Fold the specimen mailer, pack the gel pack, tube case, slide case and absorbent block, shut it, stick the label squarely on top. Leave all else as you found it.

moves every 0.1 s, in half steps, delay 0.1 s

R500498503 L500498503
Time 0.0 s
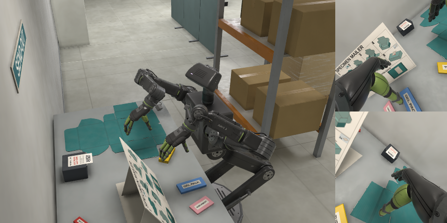C532 R460743594500600501405500470096t515488623i521606624m504606625r487607622l472604602e462709674 L503733536500600500595500530096t515512623i521394624m504394625r487393622l472396602e592715521

R500496503 L500496503
R500488503e500490497 L500488503e500492500
R498478501e500478497 L500478503e499482498
R498468501e500468497 L498468501e500472497
R501462502e500462497 L498460501e500464500
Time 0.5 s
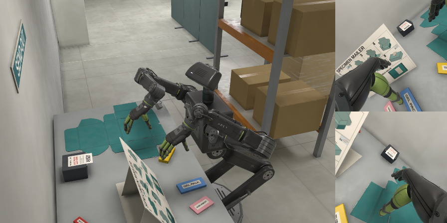C532 R460741594500600501405500470096t515488623i521606624m504606625r487607622l472604602e462707674 L503731536500600500595500530096t515512623i521394624m504394625r487393622l472396602e592713521

R501452502e503458497 L500452503e501458502
R500448503e503456497 L500448503e500454503
R500452503e502456499 L501452502e500458500
R500456503e502456499 L500454503e500460500
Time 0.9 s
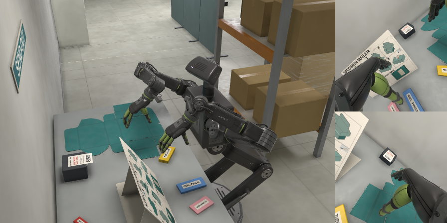C532 R460731594500600501405500470096t515488623i521606624m504606625r487607622l472604602e462698674 L503721536500600500595500530096t515512623i521394624m504394625r487393622l472396602e592703522

R500460503e502460499 L500458503e499462498
R500460503e500462497 L500458503e500462500
R500460503e500462497 L500460503e500464497
R500458503e500460497 L500458503e502462499
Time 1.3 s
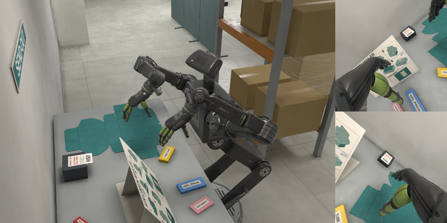C532 R460722594500600501405500470096t515488623i521606624m504606625r487607622l472604602e462689674 L503712536500600500595500530096t515512623i521394624m504394625r487393622l472396602e592694522

R501460502e500458497 L501458502e500462497
R501458502e500456497 L501456502e500460497
R500452503e502454499 L500452503e500456500
R500454503e502456499 L500454503e500458500
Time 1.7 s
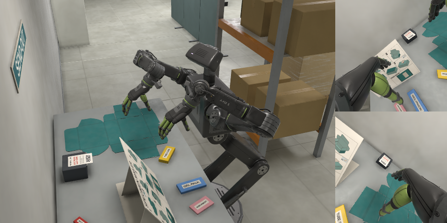C532 R460713594500600501405500470096t515488623i521606624m504606625r487607622l472604602e462680674 L503703536500600500596500530096t515512623i521394624m504394625r487393622l472396602e592685521

R500456503e500458497 L500456503e499462498
R501458502e500460497 L500458503e500462497
R501458502e500458497 L500458503e502460499
R501456504e502458499 L503456503e502460499
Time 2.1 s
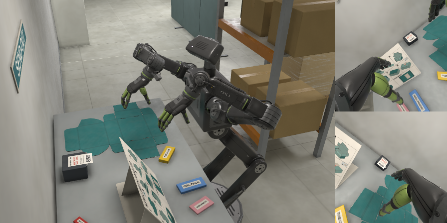C532 R460704594500600501405500470096t515488623i521606624m504606625r487607622l472604602e462670674 L503694536500600500596500530096t515512623i521394624m504394625r487393622l472396602e592676522

R501458504e500458500 L503456503e500462497
R501454504e502456499 L500454503e499460498
R501456502e500458497 L500456503e500460500
R501458502e500460497 L501456504e500462500
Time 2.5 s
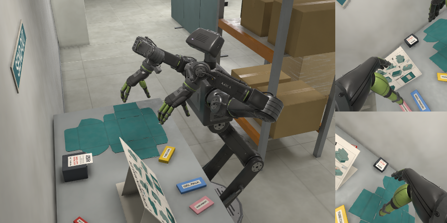C532 R460694594500600501405500470096t515488623i521606624m504606625r487607622l472604602e462661674 L503684536500600500596500530096t515512623i521394624m504394625r487393622l472396602e592667522

R503462503e500462497 L503462503e500466497
R501470504e497464500 L503470503e500472494
R501480504e497476500 L503480503e500480494
L500490503e500492497
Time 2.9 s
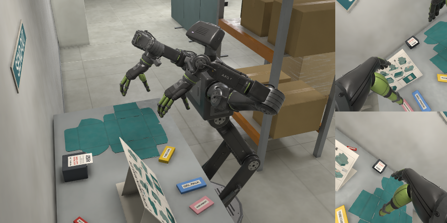C532 R460687594500600501405500470096t515488623i521606624m504606625r487607622l472604602e462653674 L503677536500600500596500530096t515512623i521394624m504394625r487393622l472396602e592659521

R503496503 L501496504
hold
hold
hold
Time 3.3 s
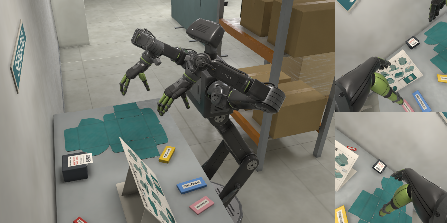C532 R460686594500600501405500470096t515488623i521606624m504606625r487607622l472604602e462652674 L503676536500600500595500530096t515512623i521394624m504394625r487393622l472396602e592658521

hold
R501498502499500498500
R506502500498500494500
R511506498494500490500e498502501
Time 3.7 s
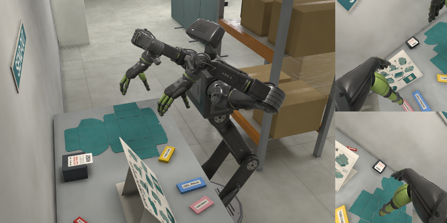C532 R460686593501600500405501470096t515488623i521606624m504606625r487607622l472604602e462652674 L503676536500600500595500530096t515512623i521394624m504394625r487393622l472396602e592658521

R519510494491500484500e497502503
R525514492490500477500e495506504
R532516488488500471500e494510505
R538516486484502463500e492512507
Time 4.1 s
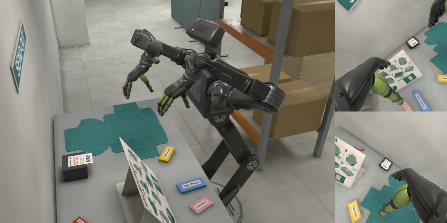C532 R465689591516599494406513469096t515488623i521606624m504606625r487607622l472604602e461653675 L503676536500600500595500530096t515512623i521394624m504394625r487393622l472396602e592657521

R544512483482504457500e491514511
R550508481480508452500e489516512
R556500479479510444500e489518512
R557490477476512439500e488520513
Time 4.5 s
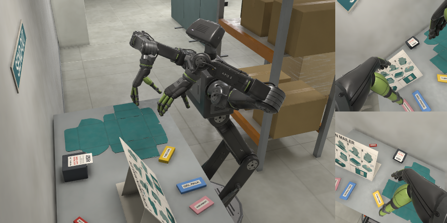C532 R476691586547586480413540470096t515488623i521606624m504606625r487607622l472604602e459656677 L503676536500600500595500530096t515512623i521394624m504394625r487393622l472396602e592658521

R556478476475518431500e486522517
R554464474475522424500e486524517
R546450474477526417500e487526519
R530436474478530413500e487528519
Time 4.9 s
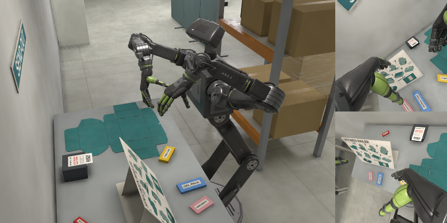C532 R489684579578546458440574470096t515488623i521606624m504606625r487607622l472604602e456660681 L503676536500600500595500530096t515512623i521394624m504394625r487393622l472396602e592657521

R509424474481534408500e487530522
R489416475483538401500e487530522
R462414477486542398500e488532526
R435416482488544394500e488536526
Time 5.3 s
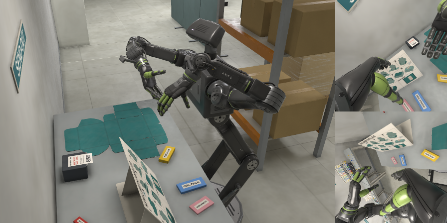C532 R489665571573482435494595468096t515488623i521606624m504606625r487607622l472604602e453666686 L503676536500600500595500530096t515512623i521394624m504394625r487393622l472396602e592658521

R407428487493546390500e490536525
R384446494496546388500e491534526
R364468504499546385500e492534528
R350496513500546384500e494536526
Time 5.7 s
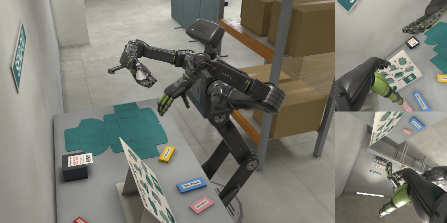C532 R465650568513442420554572456096t515488623i521606624m504606625r487607622l472604602e451673691 L503676536500600500595500530096t515512623i521394624m504394625r487393622l472396602e592658521

R345526522503548384500e495536528
R346556532506546384500e496536530
R358582543507546386500e498534528
R374608550509544387500e499532527
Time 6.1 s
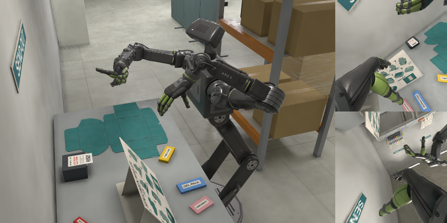C532 R429658572441467426574514434096t515488623i521606624m504606625r487607622l472604602e450680697 L503676536500600500595500530096t515512623i521394624m504394625r487393622l472396602e593658521

R396624557510542392500e501532528
R417632569509544397500e501534526
R431640586512544403500e503540531
R438636612514544415500e509554548
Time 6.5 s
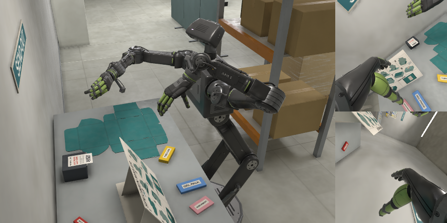C532 R406689586419533451541471414096t515488623i521606624m504606625r487607622l472604602e450687703 L503676536500600500595500530096t515512623i521394624m504394625r487393622l472396602e593658521

R446626631515542429500e514562554
R464618636519534439500e521564558
R484606632518526447500e523556551
R502598622518520450500e526550549
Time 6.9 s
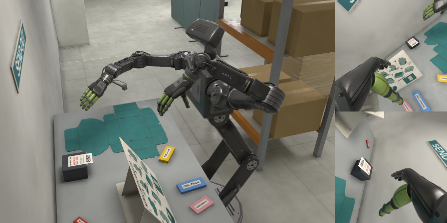C532 R396718614438576478499471404096t515488623i521606624m504606625r487607622l472604602e453700715 L503676536500600500596500530096t515512623i521394624m504394625r487393622l472396602e593658521

R514584609516516454500e526542543
R524570598515510459500e527532540
R529558586511506464500e524526534
R530546575511506470500e523518533
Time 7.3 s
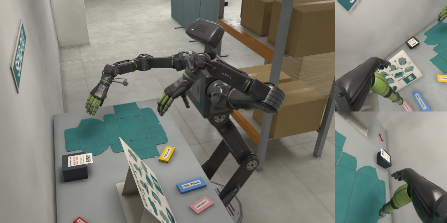C532 R400737638466594493482486403096t515488623i521606624m504606625r487607622l472604602e460709726 L503676536500600500595500530096t515512623i521394624m504394625r487393622l472396602e593658521

R528536560509504474500e518514524
R525524547506502479500e516512518
R520516536504500486500e512508514
R514510522502500490500e508506509
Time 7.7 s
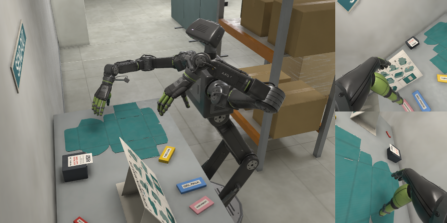C532 R406745650483598498478494403096t515488623i521606624m504606625r487607622l472604602e464713732 L503676536500600500595500530096t515512623i521394624m504394625r487393622l472396602e593658521

R508504512
R502500506502500499500
hold
hold
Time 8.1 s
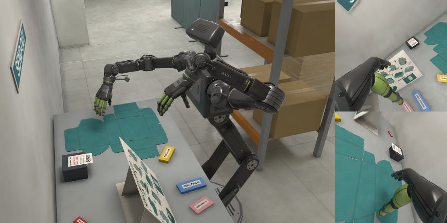C532 R408746653486599499478496403096t515488623i521606624m504606625r487607622l472604602e465713733 L503676536500600500595500530096t515512623i521394624m504394625r487393622l472396602e592658521

hold
hold
R503496500
R504494502
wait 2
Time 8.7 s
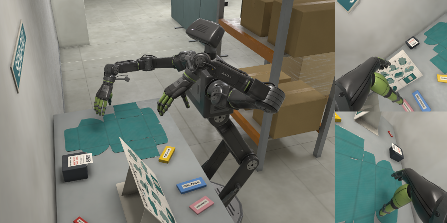C532 R408746652486599499478496403096t515488623i521606624m504606625r487607622l472604602e465713733 L503676536500600500595500530096t515512623i521394624m504394625r487393622l472396602e592658521

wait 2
L500502497498502501500
L498510489500506503500
L494518481500510506500e501536483
L489526475498514510500e501544483
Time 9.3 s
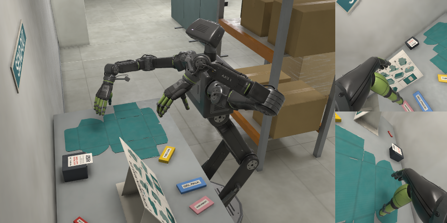C532 R408746653486599499478496403096t515488623i521606624m504606625r487607622l472604602e465713733 L502677535498600500596502527096t515512623i521394624m504394625r487393622l472396602e592660520

L482536476496518511500e496556477
L473544481495524512500e484568472
L462550490492530512500e472572471
L450554503488536513500e461576470
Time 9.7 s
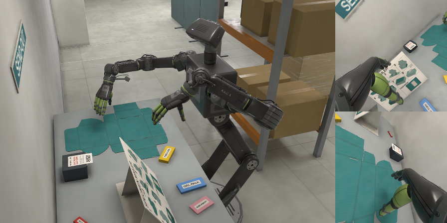C532 R408745652486599499478496403096t515488623i521606624m504606625r487607622l472604602e465713733 L496686529490599498599510511096t515512623i521394624m504394625r487393622l472396602e591672514

L442552518485540516500e448576471
L435546535482544518500e438572477
Re501502502 L431540551479546518500e429562482
L431534564476546518500e426550484
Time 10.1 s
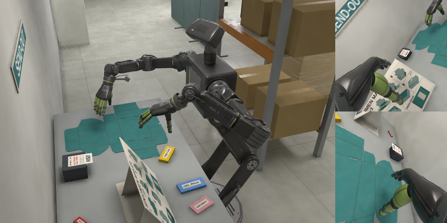C532 R408746652486599499478496403096t515488623i521606624m504606625r487607622l472604602e465713733 L482698534477597491595521479096t515512623i521394624m504394625r487393622l472396602e581689509

L435522572474544519500e421536491
L442518574476542518500e425528496
R501498502 L452510570476538518500e433520499
L464504563479532515500e443510501
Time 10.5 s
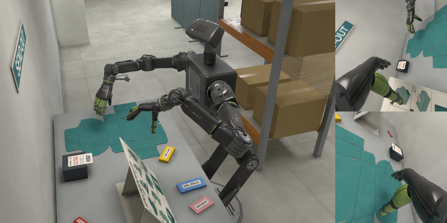C532 R408746652486599499478496403096t515488623i521606624m504606625r487607622l472604602e465713733 L467703548460590483580525445096t515512623i521394624m504394625r487393622l472396602e564698506

L475502551485524513500e456506504
L486500533491516508500e473502502
L496498517495508504500
hold
